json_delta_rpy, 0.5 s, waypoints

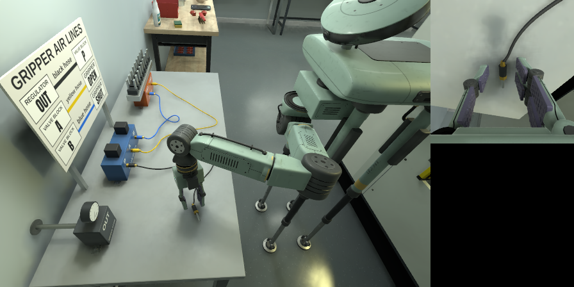R 625 285 886, -10 22 -97, -93 -37 1, 44. Base. Camera 603 646 1536, -7 -70 -71, -100 4 6

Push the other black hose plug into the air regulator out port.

{"arm": {"position": {"x": -1.4, "y": 3.8, "z": -14.0}, "rotation": {"roll": 0.0, "pitch": -0.1, "yaw": 0.0}}}
